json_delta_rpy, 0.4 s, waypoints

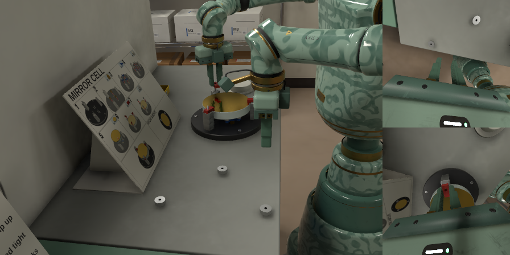R 452 -133 115, 0 0 -100, -96 -27 0, 15. L 387 325 157, 0 0 -100, -26 -97 0, 24. Base. Camera 553 1042 587, -1 -88 -48, -100 5 -8

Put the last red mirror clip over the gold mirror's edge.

{"right": {"position": {"x": 2.0, "y": -0.1, "z": -12.0}, "rotation": {"roll": -0.1, "pitch": 0.0, "yaw": -0.2}, "grip": 0.00}, "left": {"position": {"x": -0.1, "y": 0.2, "z": 0.4}}, "base": {"forward": 0.1, "left": -0.1, "turn_left": 0.1}}
